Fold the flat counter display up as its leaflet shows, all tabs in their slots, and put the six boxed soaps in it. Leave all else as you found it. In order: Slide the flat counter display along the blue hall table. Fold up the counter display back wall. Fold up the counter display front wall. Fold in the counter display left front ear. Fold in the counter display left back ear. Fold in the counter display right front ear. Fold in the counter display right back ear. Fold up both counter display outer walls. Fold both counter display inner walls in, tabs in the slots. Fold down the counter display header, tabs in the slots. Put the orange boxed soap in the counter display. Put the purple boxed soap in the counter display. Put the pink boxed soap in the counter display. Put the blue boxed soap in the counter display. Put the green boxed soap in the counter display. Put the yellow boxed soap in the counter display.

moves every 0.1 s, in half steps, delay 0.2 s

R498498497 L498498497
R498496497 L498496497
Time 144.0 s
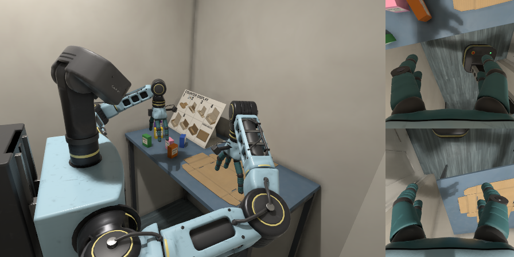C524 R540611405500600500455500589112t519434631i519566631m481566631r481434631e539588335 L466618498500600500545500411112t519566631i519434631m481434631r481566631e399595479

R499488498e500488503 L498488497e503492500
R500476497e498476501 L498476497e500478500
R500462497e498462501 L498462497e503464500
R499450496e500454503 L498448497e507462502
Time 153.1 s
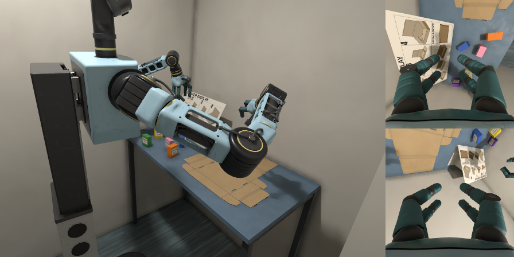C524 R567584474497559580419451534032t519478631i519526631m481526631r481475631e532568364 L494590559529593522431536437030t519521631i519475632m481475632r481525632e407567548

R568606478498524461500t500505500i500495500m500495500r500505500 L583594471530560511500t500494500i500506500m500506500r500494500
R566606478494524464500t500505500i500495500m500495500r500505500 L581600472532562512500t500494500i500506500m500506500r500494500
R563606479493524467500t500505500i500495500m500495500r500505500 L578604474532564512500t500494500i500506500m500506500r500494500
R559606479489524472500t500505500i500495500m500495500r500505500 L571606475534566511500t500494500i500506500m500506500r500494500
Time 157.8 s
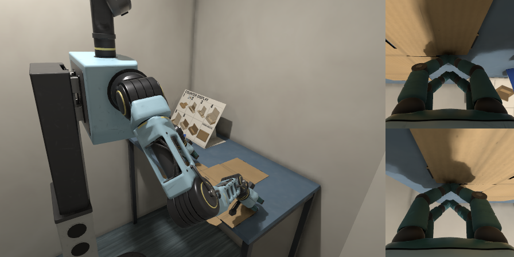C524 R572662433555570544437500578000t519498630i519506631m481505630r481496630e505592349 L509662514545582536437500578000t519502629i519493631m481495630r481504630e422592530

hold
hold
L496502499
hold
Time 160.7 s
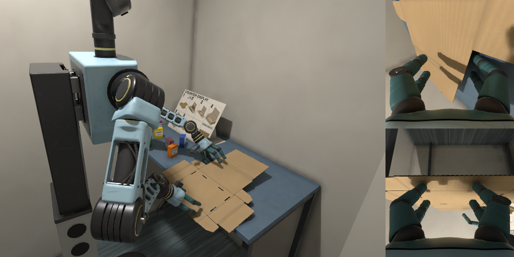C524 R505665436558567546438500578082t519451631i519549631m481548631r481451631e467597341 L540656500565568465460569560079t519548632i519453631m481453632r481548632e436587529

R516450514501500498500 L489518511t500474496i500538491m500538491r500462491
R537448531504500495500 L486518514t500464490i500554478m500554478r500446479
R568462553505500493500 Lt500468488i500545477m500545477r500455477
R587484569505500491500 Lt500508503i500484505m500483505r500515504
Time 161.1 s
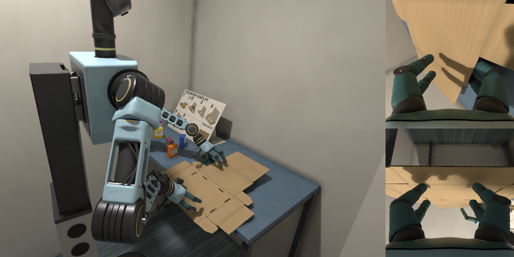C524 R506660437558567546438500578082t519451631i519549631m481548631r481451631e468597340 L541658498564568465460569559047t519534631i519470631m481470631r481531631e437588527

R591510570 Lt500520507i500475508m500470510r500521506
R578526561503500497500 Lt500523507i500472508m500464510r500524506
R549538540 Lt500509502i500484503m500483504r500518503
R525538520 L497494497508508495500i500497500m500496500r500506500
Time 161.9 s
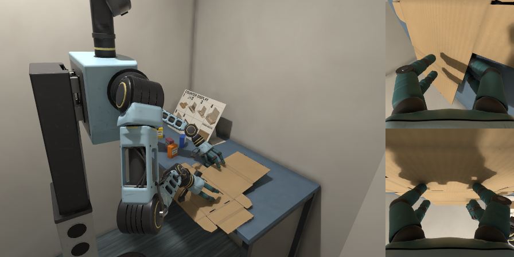C524 R525661452561562549438499578082t518451631i519549631m481548631r481451631e476605353 L540659499565568465465567565047t519531631i519467632m481467632r481535632e436588527

Rt501502501 L460458475572576461500t500491498i500514497m500513497r500484497
L450454468570576460500t500484496i500524493m500523493r500473493
R499514497 L437452462567572463500t500476491i500535484m500535484r500458484
Rt502504501i500502501 L429456456562568466500t500476490i500534481m500534481r500457480
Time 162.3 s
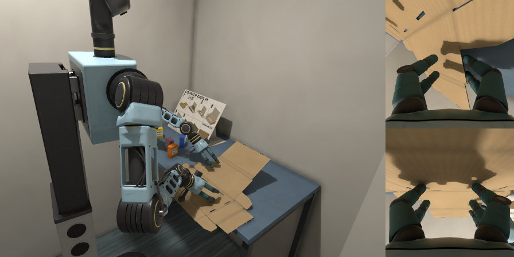C524 R525661452561563549438499579082t518450631i519547631m481548631r481451631e476605354 L534654496565568465509538592039t519529631i519473631m481473630r481536631e432584533

L423464454559564469500t500489496i500515493m500515493r500480492
Ri500502501 L425474455554558471500t500491498i500505499m500509497r500490497
L429484461548552473500t500499499i500496502m500501500r500499500
Rt502503500 L435494463543548476500t500500499i500495502m500499500r500502500
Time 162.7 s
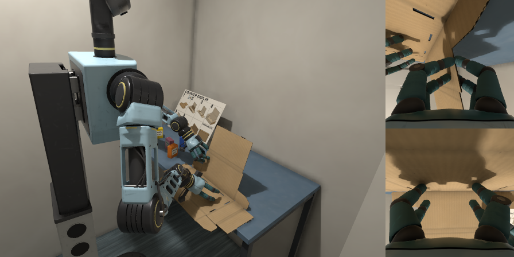C524 R525661452561563549438499578082t518450631i519548631m481548631r481451631e476605354 L524647490565568465549498587000t519514627i519501620m481496622r481510625e425580539

Rt502504500 L437504462541544477500t500501499
L439516462538542478500
L444524466537540480500i500498501
Rt502504501 L451528471532536482500r500497499
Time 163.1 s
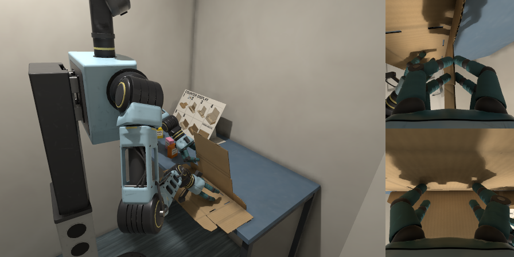C524 R525661452561563549437499578082t518451631i519549631m481548631r481451631e477605353 L513645483565568465569468565001t519514627i519497622m481495623r481514627e419579542

L462526477527528485500t500499500
L472524483519522488500r500496498
Rt503504500 Lr500495498
L495508496505506498500
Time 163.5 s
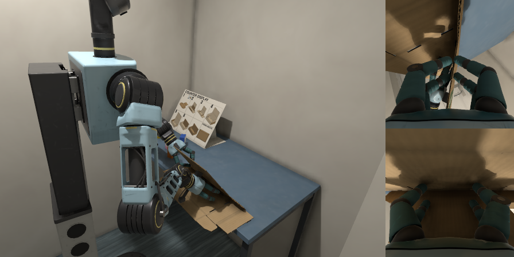C524 R525661452561563549437499578082t518451631i519549631m481548631r481451631e477605353 L504649478565568465576449541003t519515627i519496623m481495623r481514627e415580541

L498502499r500494498
L503496503497496503500t500499500
L515486510486486508500r500493497
L532476518475474514500i500499500m500499500r500494497
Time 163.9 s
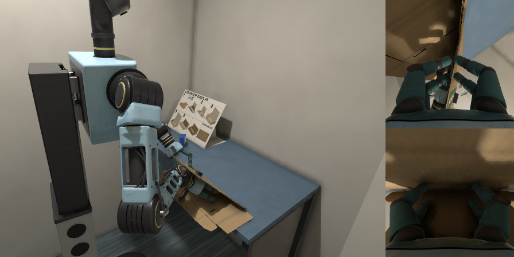C524 R525661452561562549437500578082t518451631i519549631m481548631r481451631e477605353 L503651477565567465576445534003t519515627i519496623m481495623r481514626e414581541

Rt502504501 L553468530463462520500
L566468540454452526500t500504500i500496501m500497501r500499499
L574478542451448529500t500502500m500497501r500501500
L576488541451448529500t500504500i500495501m500495501r500504501
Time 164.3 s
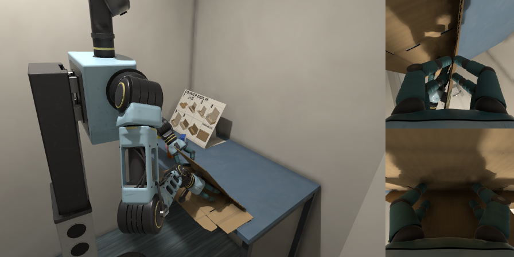C524 R525661452561562549437500578082t519451631i519549631m481548631r481451631e477605353 L507648480565568465574455549003t519514627i519495623m481493623r481511625e416580541

L574500541452450527500m500497500r500505501
L566508540454450526500t500507501i500489502m500491502r500511502
L549514540453450527500t500512503i500482505m500483505r500519504
Ri500500501 L524510545457454524500t500513504i500481506m500481506r500518505
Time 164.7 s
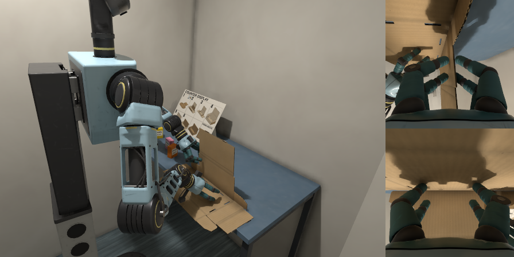C524 R525661452561562549437500578082t519451631i519549631m481548631r481451631e477605354 L519645487564568464560484578011t519518627i519491624m481489624r481514625e423578541

L491496559470466517500t500510503i500484505m500484505r500512504
Ri500499500 L469484565484480509500t500506501r500506502
L471484549i500494501m500494501
L484492526497498501500t500502500
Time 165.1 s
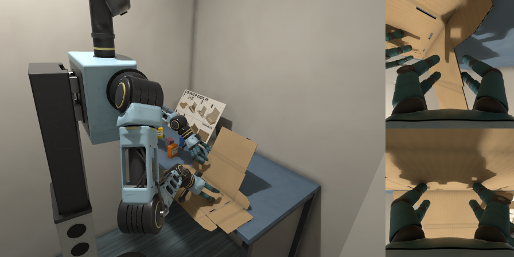C524 R525661452561563549437500578082t519452631i519549631m481548631r481451631e477605354 L524647494564568465538512592042t519531631i519473630m481472630r481531630e424578540

Rt502504500
Li500498500
hold
Rt502502500i500501501m500503500r500498500 L500500500t500498500i500502500m500502500r500498500
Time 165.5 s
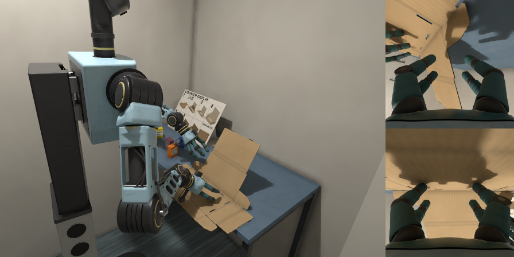C524 R525661452561562549437500578082t519451631i519549631m481548631r481451631e477605354 L520645500565568465534515593050t519534631i519467631m481467631r481533631e420575543

R499502504491504514500t502500501i500503501m500504500r500497500 L474496501502492501500t500496500i500506500m500506500r500494500
R498488510475504531500i500502501m500502500r500498500 L440488501503480499500t500499500i500501500m500501500r500499500
R497484518463504548500t502494501i500509501m500506500r500494500 L398484494505466498500t500495500i500505500m500505500r500495500
R493484525456504560500t501496500i500503500m500502500r500498500 L370478483508452496500i500505500m500505500r500496500
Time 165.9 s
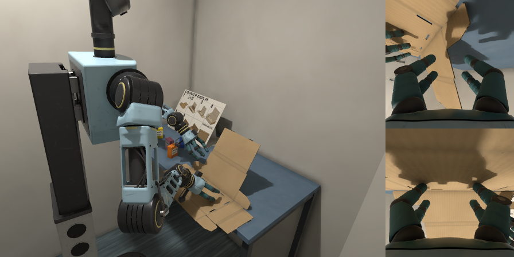C524 R525661452560564548438500578082t519451631i519549631m481550631r481450631e477605354 L519645500565568466534515593048t519532631i519468631m481468631r481532631e419575544

R488490527451502567500t499489499i500509499m500509500r500491500 L365482460510446495500t500495500i500505500
R488496527451502569500t498495499i500503499m500504500r500496500 L381492434511444493500t500494500i500505500m500504500r500494500
R489500524455500562500t498492500i500507500m500508500r500492500 L404508409512446492500i500504500m500504500
R493502519463500552500t499495500i500505500r500495500 L418520388510446491500t500494500i500507500m500507500r500494500
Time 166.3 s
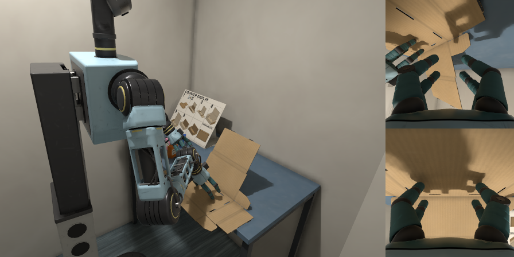C524 R525660455539588529440500580094t520446632i519556632m481554631r481446631e486608365 L500643498570569483513511599039t519528631i519473631m481473631r481527631e398581541

R496510511476500536500 L427532377509446493500t500497499i500506499m500506499r500495499
R496522505m500502500 L429540369508446495500t500488496i500519494m500519494r500481494
R496530500 L433556366510444495500t500494500i500505500m500505500r500495500
R496532499 L434576362510440495500t500497501i500503500m500503500r500497500
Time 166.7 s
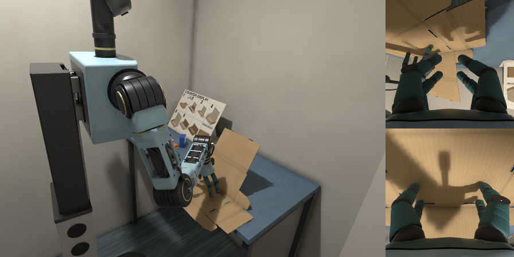C524 R523661459510599507441500580109t519437631i519562631m481562631r481438631e493609382 L486646482574567508484506598026t519522631i519479631m481479631r481522631e387595525

R498526499 L444594370510444495500t500492498i500513496m500513496r500488496
Rt500501500 L456606383508452495500t500498501i500501502m500501502r500499502e536536336
Rt500502500 L478602415506468496500t500498501i500501502m500500502
L501592451503482499500t500500502i500498503m500498503r500502503
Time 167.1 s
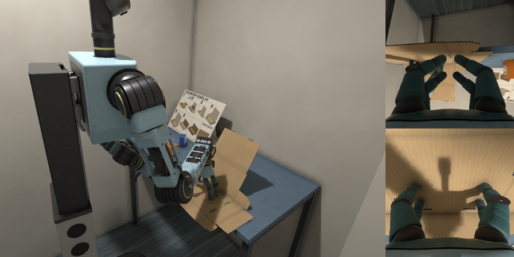C524 R523664459507600505441500580111t519436631i519563631m481563631r481438631e493609384 L476658461568564536453501588011t519515630i519488629m481488629r481513629e386608495

Rt500502501i500499500 L525566490t500497501i500502502m500502502r500499502
Rt500502501 L542538518t500496501r500496501
L538508525t500496500i500504500m500504500r500496500
R499518497501500498500t500503502 L520486516497502503500t500495500i500504500m500504500r500495500
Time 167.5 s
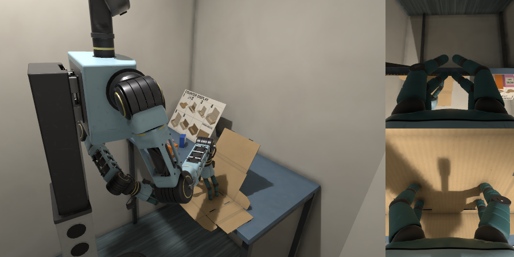C524 R523665459506600505441500580111t518436630i519563631m481563631r481438631e494609384 L474673451564560548440500580005t519511631i519491631m481490631r481511631e394611479

Ri500499501 L506466507496502505500t500493497i500511495m500511495r500490495
Rt500504502 L505452504495500507500t500481489i500528482m500528482r500472482
L514444509495500507500t500471479i500541464m500541464r500459465
Ri500498501 L521444512495500507500t500470477i500543459m500543459r500457460
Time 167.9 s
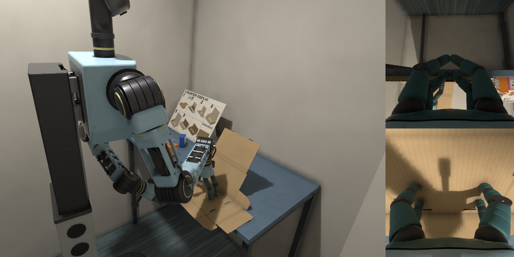C524 R523665459506600505441500581111t518436631i519563630m481563631r481438631e494609385 L478672454563562546441500580000t519507631i519494631m481493631r481507631e395612480

Rt500504501 L527448519492500510500m500542460r500458461
L534452523490500515500t500472479
Rt501505501i500498502 L539460527486500520500
Ri500497502 L545470529483500522500
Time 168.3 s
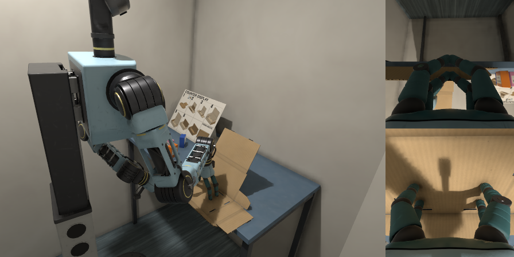C524 R523665459506600505441500581111t518436631i519563631m481563631r481438631e494609385 L481664455560567544441500580000t519504629i519495631m481496630r481505630e394611482

L546480532483500523500t499472479
L548490533483500523500
L544500531483500523500
Rt500505502i500496502 L539508527483500522500
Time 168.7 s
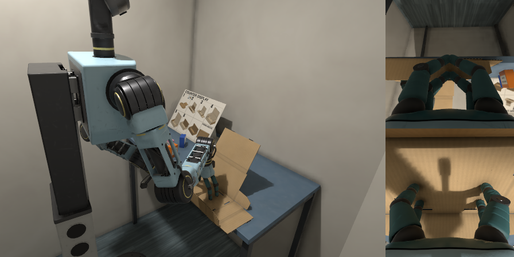C524 R523665459506600505441500581111t519437631i519564631m481563631r481438631e494609384 L486659460551578538441500580000t519504629i519495631m481496630r481505630e397612483

L531512520487500517500
Ri500495502 L522512515491500514500
Ri500495501
L505504504499500502500
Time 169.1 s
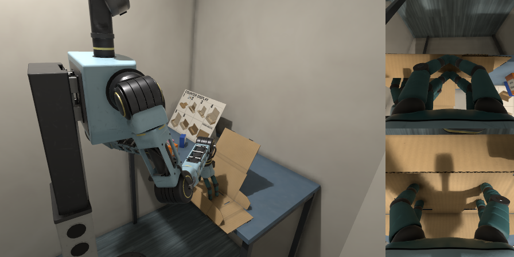C524 R523665459506600505441500581111t519437631i519564631m481563631r481438631e494609384 L492660464541586530441500581000t518504629i519495631m481496630r481505630e403612483

Ri500495501 L493500497505500491500
Ri500494501 L480494486513500483500
Rt501506502i500494502 L462494475520500475500
L451500467522498470500
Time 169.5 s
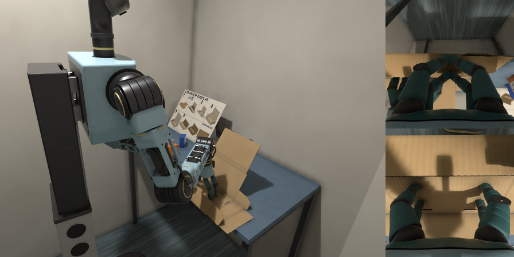C524 R523665459507600505441500581111t518437631i519564631m481563631r481438631e494609385 L493660464540587529441500581000t518504629i519495631m481496630r481505630e403613483

L449512464523500468500e459494502
Ri500493503 L451524465523500468500e470496500
L464524471517500477500
R499518497t500507503 L478516483509500486500
